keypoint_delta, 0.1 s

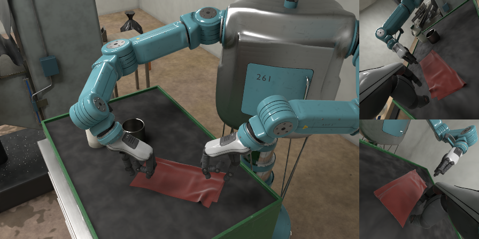R -103 634 597, 0 100 0, 97 0 -23, 16, tips 15 25 125, 15 69 125, 7 43 74. L 95 593 551, -4 99 -9, 99 2 -17, 17, tips 15 -24 124, 15 -69 125, 7 -43 74. Camera 687, 0 61 80, 100 0 0

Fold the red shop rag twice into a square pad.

R500500500504500499495500501t500500500i500500500m500500500 L477523497501500493495500506t500500500i500500500m500500500
